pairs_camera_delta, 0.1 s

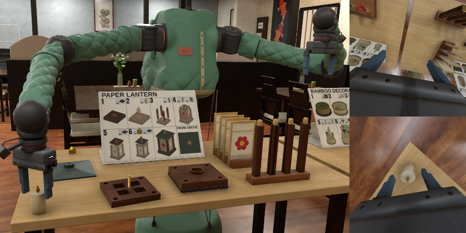R -377 203 946, -2 98 22, -92 -10 37, 70. L 581 -180 1401, -2 98 21, -95 4 -30, 110. Base. Camera 473, 3 -98 -21

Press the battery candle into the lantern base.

R: position x=-1 y=+25 z=+6 rotation rx=+0.0 ry=+0.0 rz=+0.0 | L: position x=+0 y=+1 z=-1 rotation rx=-0.1 ry=+0.0 rz=+0.1 | base forward=+0 left=+0 turn_left=+0.0
